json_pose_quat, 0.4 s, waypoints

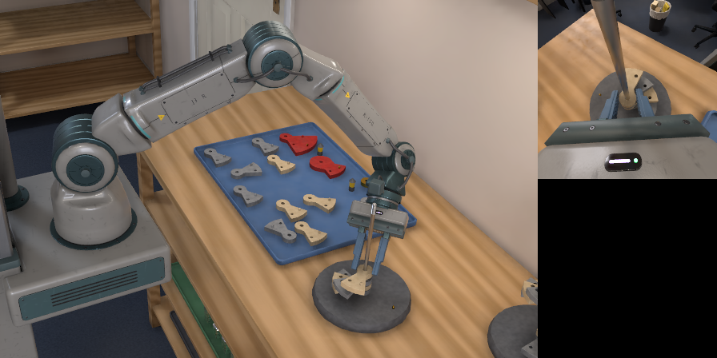R 516 -275 83, -52 -47 -71, -67 74 0, 30. Base. Camera -186 -1152 1024, 40 73 -56, 89 -46 3
{"arm": {"position": [0.516, -0.275, 0.083], "rotation": [0.357, 0.329, -0.863, 0.138], "gripper": 0.030}, "base": [0.000, 0.000, 0.000]}

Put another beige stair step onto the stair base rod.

{"arm": {"position": [0.515, -0.275, 0.077], "rotation": [0.356, 0.336, -0.860, 0.141], "gripper": 0.021}, "base": [0.000, 0.000, -0.001]}
